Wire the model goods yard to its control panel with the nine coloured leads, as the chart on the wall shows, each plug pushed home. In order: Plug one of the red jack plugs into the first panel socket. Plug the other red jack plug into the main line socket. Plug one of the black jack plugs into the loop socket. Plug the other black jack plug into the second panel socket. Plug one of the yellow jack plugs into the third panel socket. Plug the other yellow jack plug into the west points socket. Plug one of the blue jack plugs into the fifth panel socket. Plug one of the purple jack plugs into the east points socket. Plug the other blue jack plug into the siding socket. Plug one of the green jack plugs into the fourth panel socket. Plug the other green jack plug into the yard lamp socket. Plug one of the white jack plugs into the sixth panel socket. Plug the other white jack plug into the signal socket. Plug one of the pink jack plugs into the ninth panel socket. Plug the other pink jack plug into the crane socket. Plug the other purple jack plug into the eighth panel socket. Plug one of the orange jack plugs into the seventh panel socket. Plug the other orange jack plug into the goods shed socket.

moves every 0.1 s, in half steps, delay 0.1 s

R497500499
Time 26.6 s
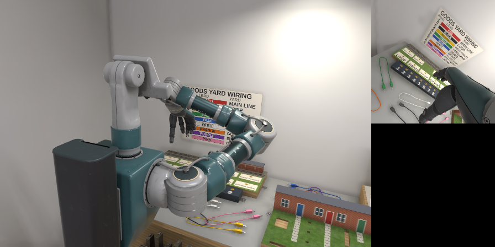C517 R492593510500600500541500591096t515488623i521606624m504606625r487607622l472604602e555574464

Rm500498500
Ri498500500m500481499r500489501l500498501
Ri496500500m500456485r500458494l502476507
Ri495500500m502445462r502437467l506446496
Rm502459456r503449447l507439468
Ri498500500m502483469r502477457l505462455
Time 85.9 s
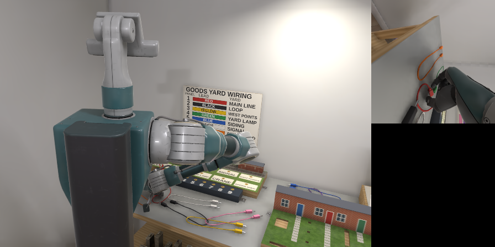C517 R470664521537570561415500552013t515527624i515566625m507543574r490540566l479539560e548593480

R497500499t500504500i500496500
R499502498t500504500i500496500
Rt500504500i500496500
Rt501504500i501495500
Rt501504500
Rt501504500i501494500
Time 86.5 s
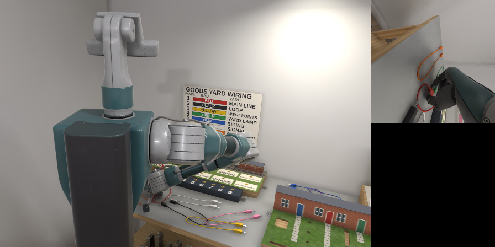C517 R470664521537570561415500552006t515532624i515563626m507543574r490540566l479539560e548593480

Ri501495498
Rt501510497i502487496m500500498r500500498l500501498
Rt502518493i504480492m500500497r500500497l501500497
Rt502519492i503481492m500500497l501500497
Rt502519493i503480492m500500497r500500497l501501497
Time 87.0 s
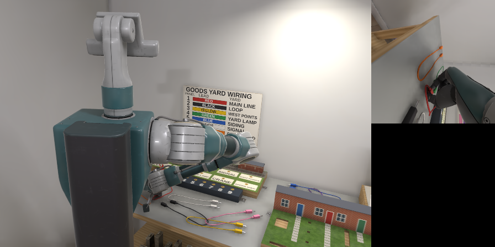C517 R470664521537570561415499552000t515536624i516558625m507543572r490540564l479539558e548593480

Rm500500497r500500497l501500497
Rt504518493m500500497r500500497l500500498
Rm500500497r500500497l500500498
hold
Rm500500497r500501497l500501498
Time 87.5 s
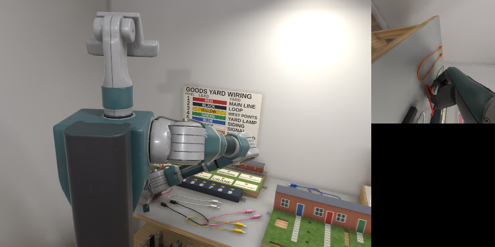C517 R470664521537570561415499552000t514537623i516558625m507544568r490540560l479539554e548593480

hold
R499494498m500500497l500501498
R500484500498502501500r499501499
R504462509493506503500t503513495i503485494m500501498r499501499l500501499
R510440520488512507500t502506498i501491497l500501499e519452503
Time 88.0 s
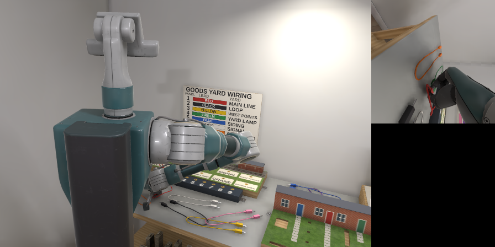C517 R470662521537572559415500553000t515537623i516558625m507544564r490541557l478541551e548592480

R518420534480520514500m500501499r500501499e524434501
R523410542472528522500i501492497e529422497
R528410549470532527500r500501499
R531418552470532529500t502508498
R536438559469534531500
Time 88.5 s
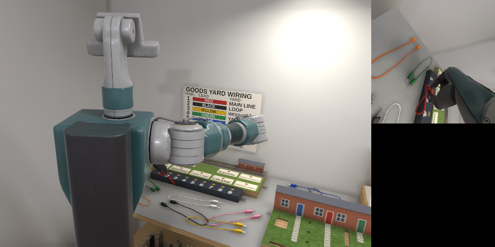C517 R477641531533588533430500571001t515535623i516558625m507545563r490542556l478542551e555576480

R541460566473534534500i501492498
R545482570475534536500
R548494572478534537500e509496490
R548498572480534538500e506500493
R549496571483534539500i501491497
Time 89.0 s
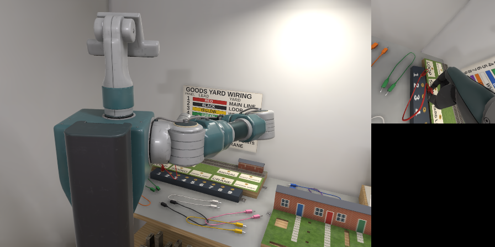C517 R487634549507600504455500589001t516535624i516558625m507545563r490543556l478542551e560569476

R552498568486534540500
R552498566489534543500
R552502566491534542500i501492497
R550504566493534542500
R548504567497534542500t501509497i501491497
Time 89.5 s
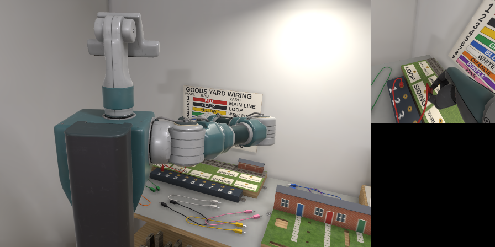C517 R500634567468595495485501599001t516535624i516558625m507545563r490543556l478542551e560574474

R550506566500534543500t501511496i502489496
R547518559503532542500t501513495i502487495e483544507
R539536549505530539500t502515495i503484494
R529550536505526530500t502517494i503483493
R517556521504518520500t503519493i504481492
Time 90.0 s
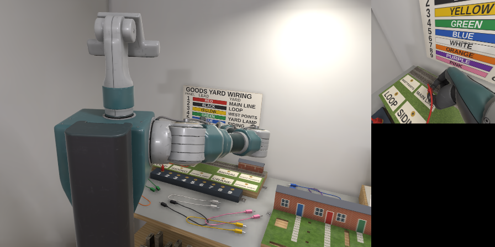C517 R512639584436576509514500599000t515536623i516558625m507545563r490543556l478542551e556585476

R506544510503510512500i503481492
R499528503t503516494i502482493
R497512499t502510497i499487495r500501500
R497502497t501507498i501491497
hold
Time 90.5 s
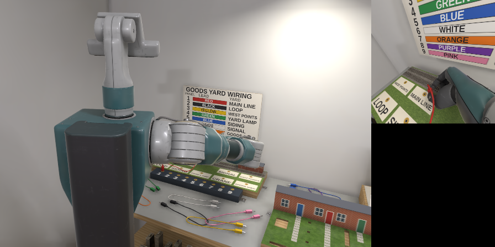C517 R513648587431571514520500598000t514536623i516558625m507545563r490543556l478542551e552595476

hold
Rt502508498
hold
hold
hold
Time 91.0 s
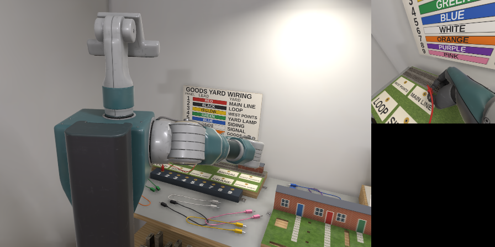C517 R513648587431571514520500598001t514535624i516558625m507545563r490543556l478542551e552595476

hold
R497494497
hold
hold
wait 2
Rt502510497i502490497
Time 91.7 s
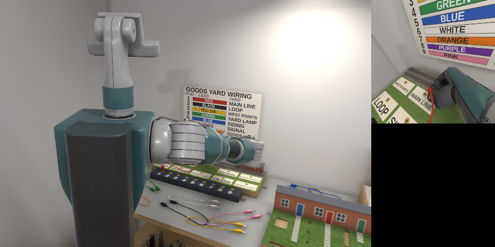C517 R513647587431571514520500598001t514535624i516558625m507545563r490543556l478542551e552594476

Rt502511496i502489496
Rt502512496i502488496
hold
hold
R484500504498500494500
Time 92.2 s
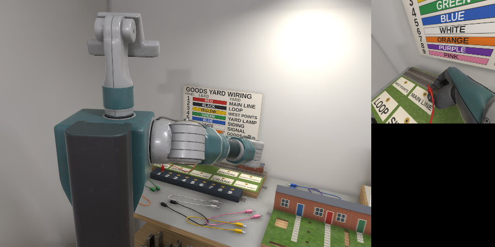C517 R513647587431571514520500598001t514536624i516558625m507545563r490543556l478542551e552594476

R469502510494500490500t502510497i502489496
R466502511492500490500t502511497i502488496
R472504511493500492500t502509497i502490496
R480504508495500493500i501490497
R483504505497500493500
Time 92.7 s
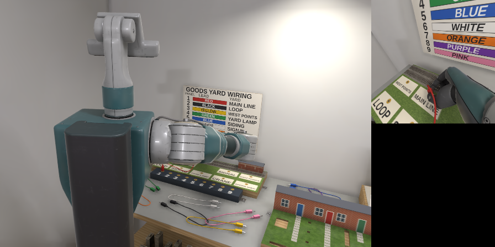C517 R507649590436576510520504598001t515535624i517557625m507545563r490543556l478542551e548591481

R489504500
R493508498
R497508497
R497506497
hold
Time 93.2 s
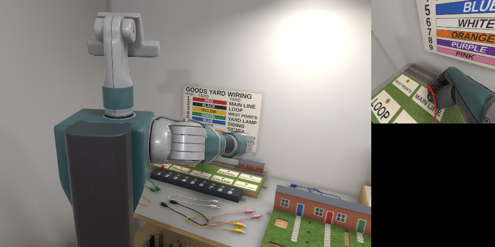C517 R505651591438578509520504598001t515536624i516558626m507545563r490543556l478542551e545591483

R496500495
R499498496
R501500497
R499500498
R497500497
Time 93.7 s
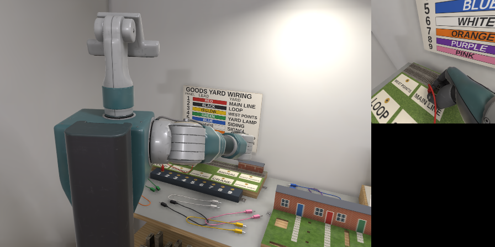C517 R506652591438578510521504598001t515535624i516558626m507545563r490543556l478542551e545592483

hold
hold
R496504495
R496510495
R498514494
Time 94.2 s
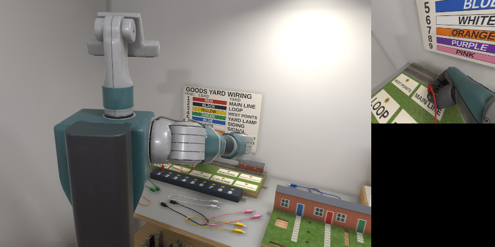C517 R505653590438578510521504598001t515536624i516558626m507545563r490543556l478542551e545592483

R498516494t501512496i502487495
R496516495t501514495i502485494
R496518495t502517494i503483493
R496516495t502519493i504481492
Rt502521492i504479491
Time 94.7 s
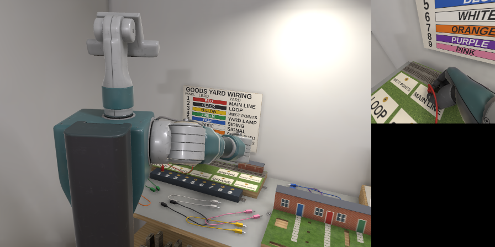C517 R506655590437577510521504598000t516535624i517557625m507545563r490543556l478542551e544594483

Rt501522491i501478490
hold
Ri502478490
hold
hold
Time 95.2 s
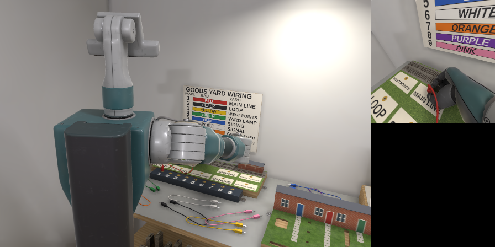C517 R506655590437577510521504598000t515536623i518557625m507545563r490543556l478542551e543595483

R497512497
R496516495
R496516495
hold
hold
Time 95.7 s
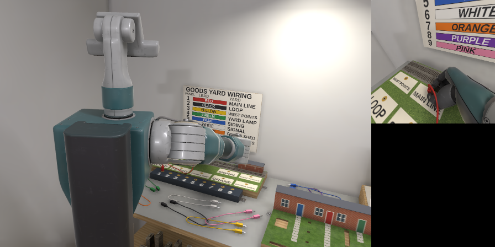C517 R506656590437577510521504598000t515536623i518556625m507545563r490543556l478542551e543595483

R496510495t502519493i502481492m500500501r500500501l500500501
R494506496t501509497i500492496m500499505r500499502
R494506496t500496500i499505500m499499509r500499505l501498505
R496506495t500492501i498510501m499499509r500498505l501497507
Rt500491501i498511501
Rt499492501i497511501r500500502l500499504
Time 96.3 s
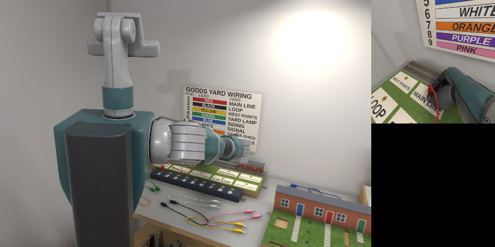C517 R505656590437577510521504598003t516533623i517559624m506544571r490542560l479540555e543595483

Rt499494501i498511501m500500502r500500502
Ri498511501r500500502
R499502498r500500502
R505494496t499499500i498510502r500500502e503490503
R513482495t499503499i499507501r500499502
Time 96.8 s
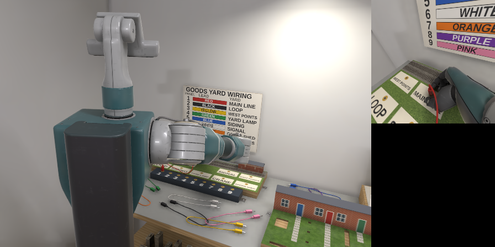C517 R505656590437577510520504598015t515525625i515565624m506544575r490541564l478539559e543595483

R524462490499498498500t501511498i501495499m500500498r500499500l501501499
R526446483499494498500t502518496i503483496m500500497r500500497l501501498
R519432473500482494500t502523493i503477493m500500497l501500497
R504428462499470487500t499495501i499504501m500500501r500500502l500500501
R488438453500458483500t499486503i498511503r500500502
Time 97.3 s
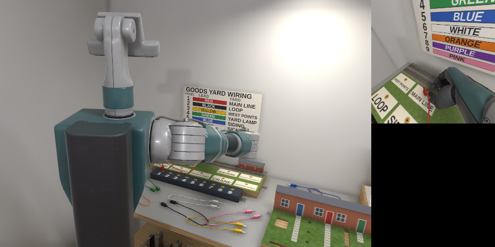C517 R511646587439579505515504599000t516541621i517556622m506544572r490541563l479539557e550588480

R476456445501450480500i498511504l500500502
R468476442503448481500m500500501r500500501l500500501
R468490440503446481500e505492496
R467496438505446481500e504492499
R467496438508446482500e506490498
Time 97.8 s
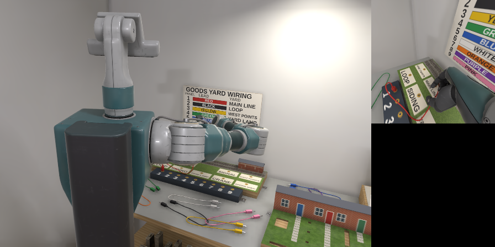C517 R507636572456588484472503596012t515528624i515567626m506543574r490541566l479539559e555583478

R469496437510446483500e507496495
R471498436510446483500
R469498437513448484500
R467498438514448486500
R468498435515448488500
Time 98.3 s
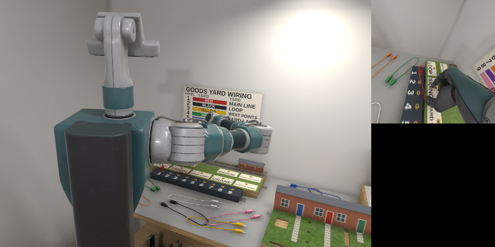C517 R500636556481596478430503571013t515527624i515567626m506543574r490541566l479539559e558581475

R470498434516448492500
R473498436519448493500e514494486
R475498437519446493500e512496487
R474498435519446495500e510502487
R474502435518448497500
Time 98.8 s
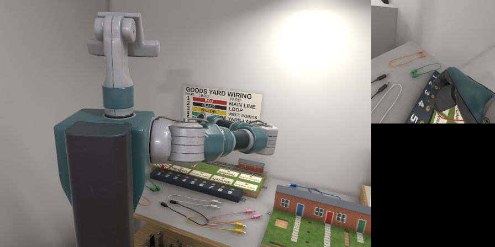C517 R493636539499600490405502530013t515527624i515567626m506543574r490541566l479539559e561580471

R474502435519448499500
R474502433520448501500
R476500434519448503500
R477500436517448504500
R476500434517448506500e509502486
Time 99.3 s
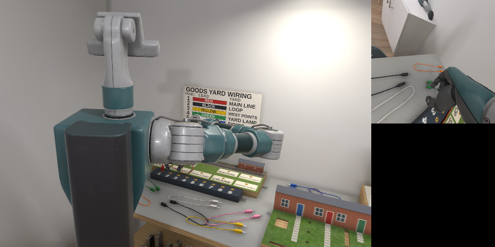C517 R487636523500600509402501482013t515527624i515567626m506543574r490541566l479539559e565582467

R474504435518448508500
R475520437517448510500
R479540442515450511500
R483560451511456513500
R487568462508464510500
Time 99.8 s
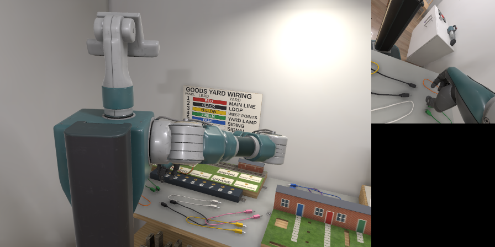C517 R481640507484596522421501438013t515527624i515567626m506543574r490541566l479539559e567586462

R490556476505476507500
R495536487503488503500
R498516494
hold
hold
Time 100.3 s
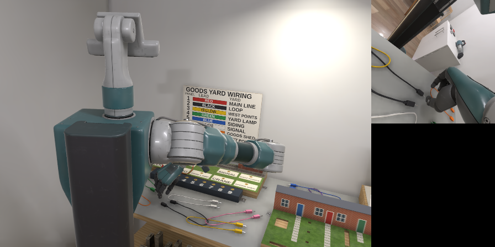C517 R479653501474594522435500424013t515527624i515567626m506543574r490541566l479539559e566592461

hold
hold
R498500501
hold
hold
R497500499
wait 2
R499504496505498507500
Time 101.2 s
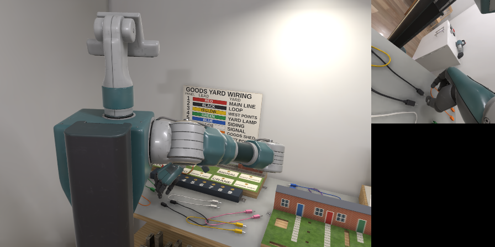C517 R479653501474594522434500424013t515527624i515567626m506543574r490541566l479539559e565592461

R499510496511498513500e512500480
R502518495520498522500
R504526494524498529500
R504532494528498532500
R503532497527498530500
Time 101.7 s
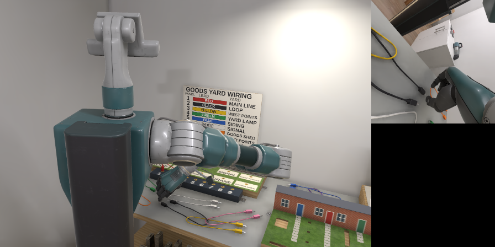C517 R479657501457583535436500423013t515527624i515567626m506543574r490541566l479539559e569593454

R501528497520498522500
R499524498512498515500
R499518496
R499512498
hold
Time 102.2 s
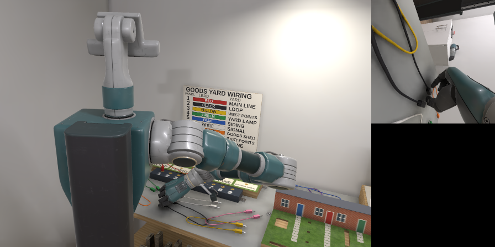C517 R479663501445571544437500422013t515527624i515567626m506543574r490541566l479539559e570598446

hold
hold
R497500499t500504501i501493500
hold
Rt500505500i501493499
Rt500506500i501492500
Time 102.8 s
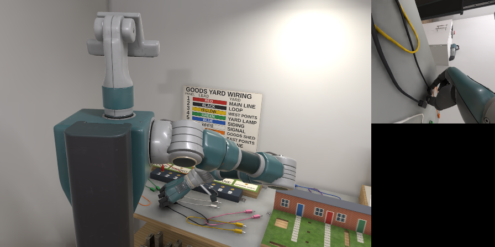C517 R479664501445571544437500422007t515530625i516561626m506543574r490541566l479539559e570599446

R499502498t500506500
Rt500505500i501494500
Rt500505498i501493497
R497502499t501513495i502485494m500500497r500500498l500500498
R497502499502500499500t502521492i504478490r500500497l501500497
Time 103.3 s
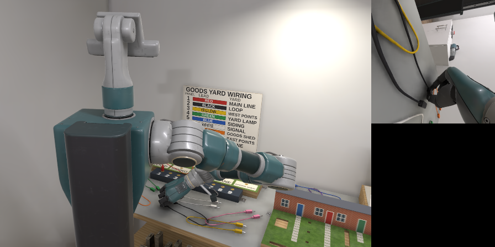C517 R479664501445571544437500422001t515534625i516557626m506543574r490541566l479539559e570599446

Rt503522491i504478490m500500497
Rt503522492i504477490m500500497r500500497l501501497
Rm500500497r500500497
Rm500500497l500500498
Rm500500497r500500497l500500498
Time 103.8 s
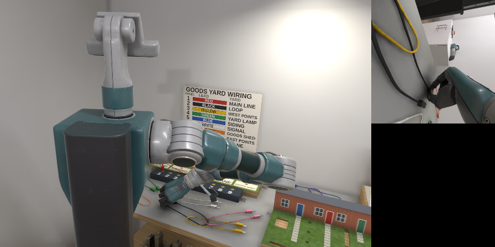C517 R478663501445570545437500422000t515535624i517556626m506544569r490541561l479540555e570599446

hold
Rm500500497r500501497l500501498
hold
R501496497t504521492m500500497l500501498
R500486496m500501498r499501498
R502460495t504519493i502479491l500501499
R505434491t503513496i501485494m500501499l500501499e520462490
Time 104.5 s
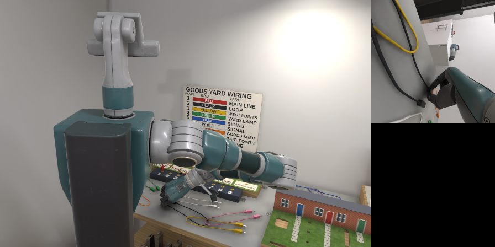C517 R479662501445571545437500422000t515536624i518556626m506544564r490541557l478541551e571598446

R517412489t503509497i500488496r500501499e525448482
R526398483t503510497e529442469
R531388479t502511497r500501500
R532386477t502514496i502486495
R532384477t502516494i503484493
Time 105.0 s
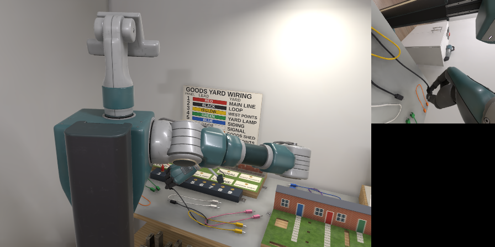C517 R485639498446571545437501422001t516534625i516556626m506545563r490543556l478542550e577585439

R531386475t502518493i504482492
R530386473t502520492i504480491
R532386472t502522492i503478490
R531386475i501477490
R530388478i504478491
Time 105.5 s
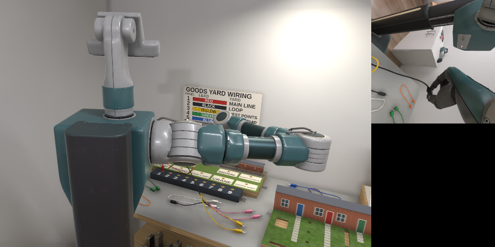C517 R494608491446571545437501422000t516535624i516556626m506545563r490543556l478542551e582570427

R529390476
R533390474
R537386473
R535384473
R528384478
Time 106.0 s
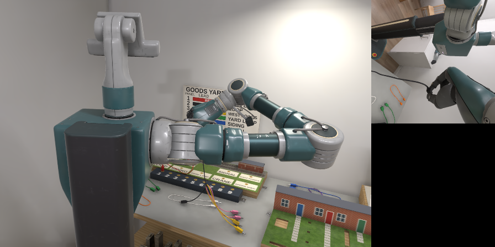C517 R504578485446571545437501422000t516535624i518556626m506545563r490543556l478542551e582563418

R522384485
R514390492e496504555
R506398498t504521492i503477489
R500420500e490494558
R498446501e491488538
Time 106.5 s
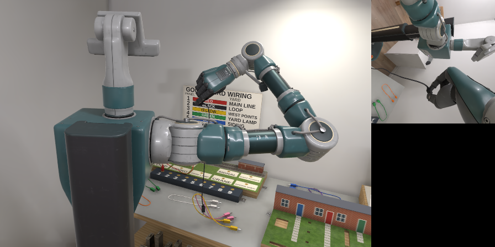C517 R510549481445571545437501422000t516535624i517556626m506545563r490543556l478542551e582563429

R497470499t503520493i504480491
Rt501513496i502486495
Rt501510497i502489496
hold
Rt500511497
